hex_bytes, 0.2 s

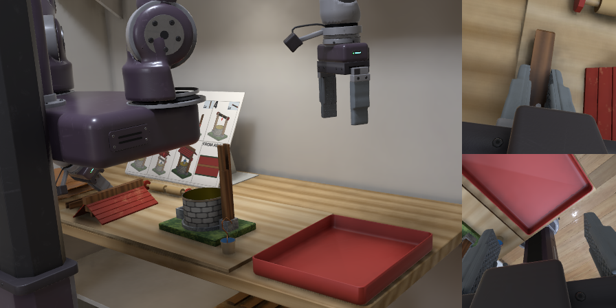R 188 165 1007, 0 100 0, 33 0 -94, 94. L -380 426 1557, 44 74 51, 75 0 -66, 21. Base. Camera 460, -1 22 98, 100 7 0

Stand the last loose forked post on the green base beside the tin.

7FC7FE7FE8008008000008A586773E85475B78DFFF800800800
